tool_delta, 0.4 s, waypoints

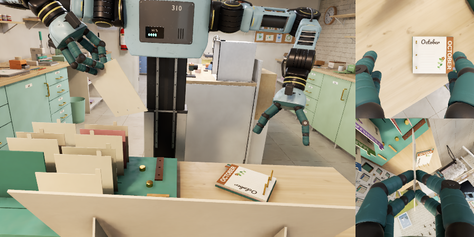R -196 88 618, 63 77 5, 42 -39 82, 0, tips 19 -6 129, 19 6 130, -19 5 130, -19 -6 130. L 305 261 636, -23 91 -36, -84 0 54, 112, tips 18 66 131, 19 -66 131, -19 -66 131, -19 66 131. Base. Camera 441, 1 33 94, 100 -4 0

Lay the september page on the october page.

R464564614487460544500t500519488i500468477m500468477r500531478 L500500500t500500500i500500500m500500500r500500500 B500500500
